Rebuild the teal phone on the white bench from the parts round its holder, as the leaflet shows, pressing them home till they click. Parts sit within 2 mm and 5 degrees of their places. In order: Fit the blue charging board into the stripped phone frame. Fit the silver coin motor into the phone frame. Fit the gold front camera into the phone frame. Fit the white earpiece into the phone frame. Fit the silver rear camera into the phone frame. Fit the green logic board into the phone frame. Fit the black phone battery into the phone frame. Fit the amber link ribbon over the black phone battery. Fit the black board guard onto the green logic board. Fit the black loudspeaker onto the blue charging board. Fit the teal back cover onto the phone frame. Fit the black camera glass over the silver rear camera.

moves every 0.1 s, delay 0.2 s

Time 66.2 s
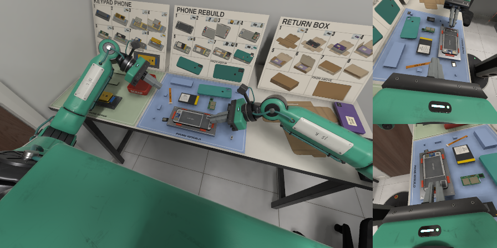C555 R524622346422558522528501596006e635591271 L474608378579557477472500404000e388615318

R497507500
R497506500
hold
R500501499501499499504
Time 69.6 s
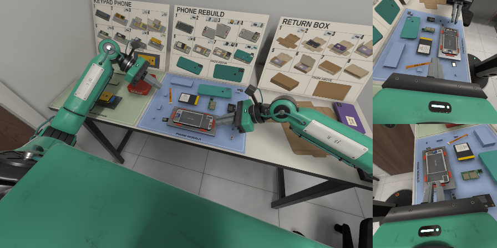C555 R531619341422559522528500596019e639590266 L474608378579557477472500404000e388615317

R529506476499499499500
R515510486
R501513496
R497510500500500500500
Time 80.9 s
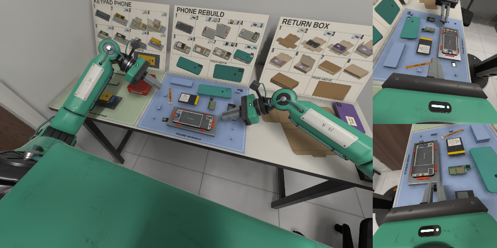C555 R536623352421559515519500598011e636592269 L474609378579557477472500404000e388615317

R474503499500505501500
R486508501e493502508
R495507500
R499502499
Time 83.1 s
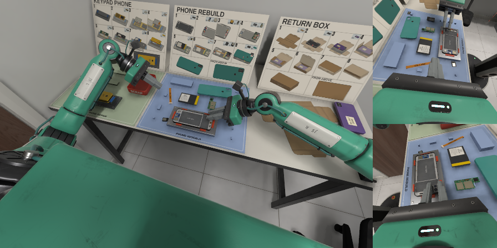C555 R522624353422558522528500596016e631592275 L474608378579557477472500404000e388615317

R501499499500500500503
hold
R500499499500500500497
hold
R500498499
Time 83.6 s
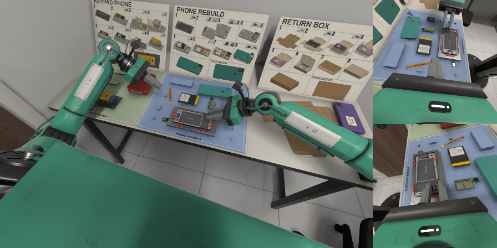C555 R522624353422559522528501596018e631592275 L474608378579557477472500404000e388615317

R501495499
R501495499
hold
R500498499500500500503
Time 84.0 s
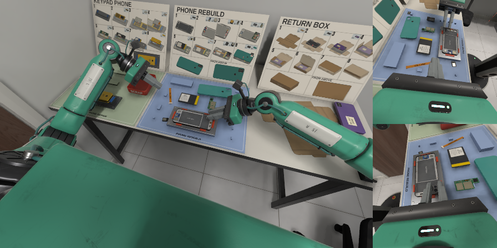C555 R522623353422559522528501596016e631592276 L474608378579557477472500404000e388615317

R500498499500500500484
hold
hold
hold
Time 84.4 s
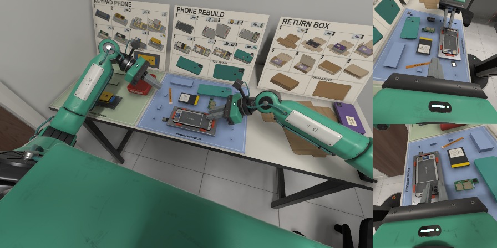C555 R522623353422559522528501596006e631591276 L474608378579557477472500404000e388615317

R500501499
R500503499
R501504498
R501504498
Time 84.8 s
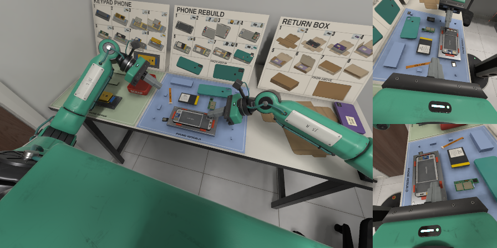C555 R522623353422559522527501596000e631591276 L474608378579557477472500404000e388615317

R501503499
hold
hold
R500501499500500500500
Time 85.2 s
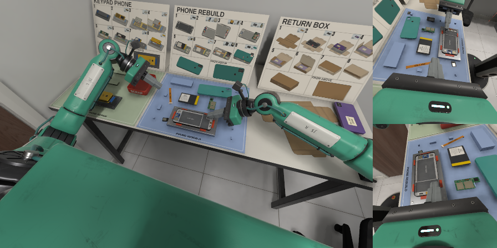C555 R522624353422558522527501596000e631592275 L474608378579557477472500404000e388615318

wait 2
R501492500
R503484504
R510484520
R516491536500500501540
R518497543500500501540
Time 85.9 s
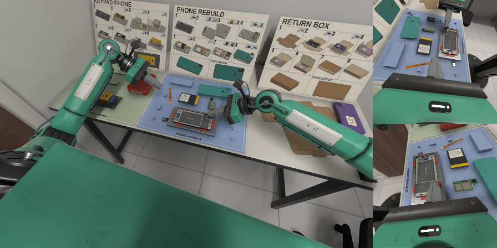C555 R523621354422558522527501596000e631591276 L474608378579557477472500404000e388615317

R515503541501500501540
R506509528501500501540
R498514512500501500540
R497509502500501500524
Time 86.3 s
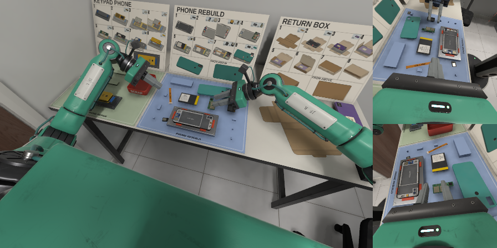C555 R529620369421558522527501596032e625591282 L474608378579557477472500404000e388615317

hold
R500500499
hold
R500499499
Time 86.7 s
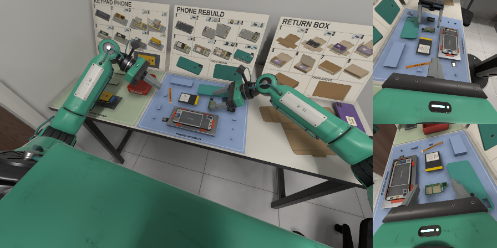C555 R529624374421557522528501596084e623593284 L474608378579557477472500404000e388615317

hold
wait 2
R499503499501500500497
R497506500501500500496
R496508500
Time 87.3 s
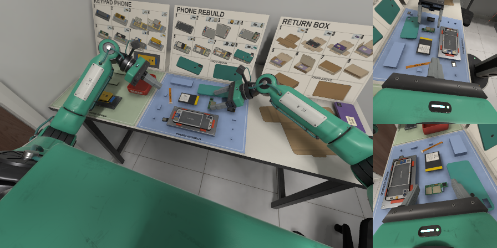C555 R529624374421557522528501596084e623593284 L474608378579557477472500404000e388615317

R497507500500500499497
R498504499
R500501499500500500497
hold
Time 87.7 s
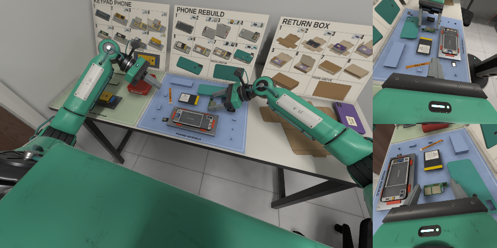C555 R527627375421557522528500596077e621595284 L474608378579557477472500404000e388615317

R501499499
R500498499500500500497
hold
R500499499500500500497
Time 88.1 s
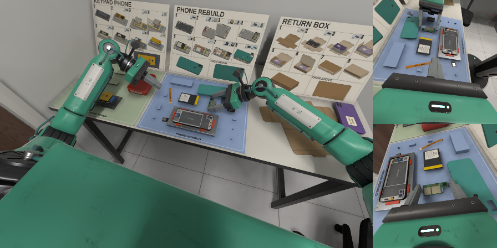C555 R527628375421557522528500596074e621595284 L474608378579557477472500404000e388615317

hold
R501499499500500500497
hold
hold
R501499499501500500496
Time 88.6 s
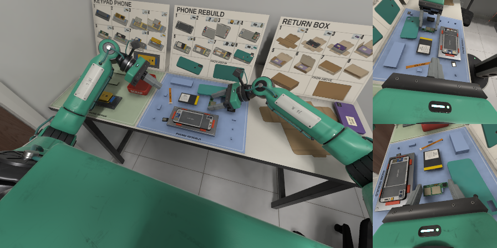C555 R527628375421558522528501596068e621595285 L474608378579557477472500404000e388615317

R501499499501500500509
hold
R500499498
hold
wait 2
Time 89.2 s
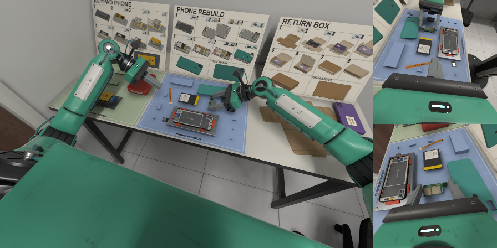C555 R527628375421557523528500596068e621595284 L474608378579557477472500404000e388615317

R500491499
R500482497
R498476487
R495475474
R492480460
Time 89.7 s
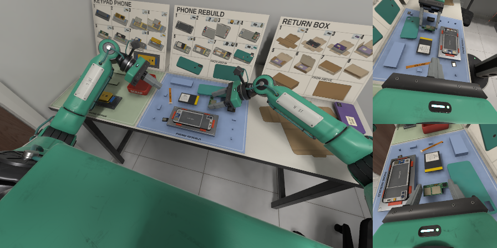C555 R527625375421557523528500596068e622593285 L474608378579557477472500404000e388615317

R490489450e521492482
R488497450
R488504457
R489510473
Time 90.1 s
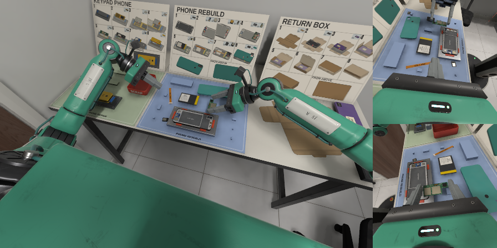C555 R524617362422558523528500596068e630589279 L474608378579557477472500404000e388615317

R492513490
R495509497
hold
hold
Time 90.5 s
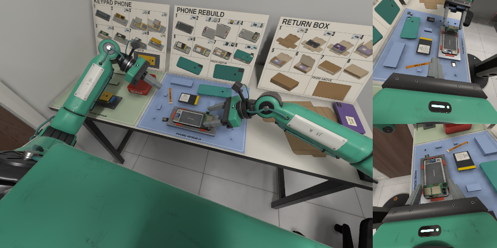C555 R519620348421557523528500596068e633591275 L474608379579557477472500404000e388615318

R501499499
hold
hold
R499502500
R497505500
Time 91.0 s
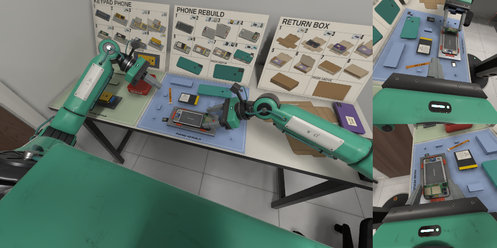C555 R519621348421557522527500596068e632591275 L474608378579557477472500404000e388615317

R496507500
R497506500499501500500
R498503499
R499501499500500500514
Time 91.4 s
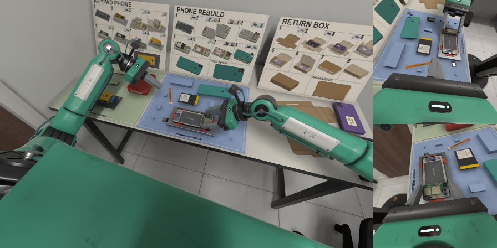C555 R518623348421557522527500596068e631592275 L474609378579557477472500404000e388615317

R500500499501500500503
R501500499500500500500
hold
hold
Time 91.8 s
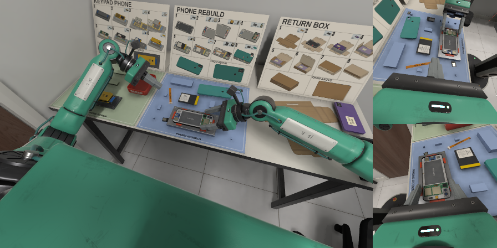C555 R517625348421558523528500596073e631593276 L474609378579557477472500404000e388615317

hold
R500499499500500500496
R500499499500500500509
hold
hold
R502497499500500500506
R503495499
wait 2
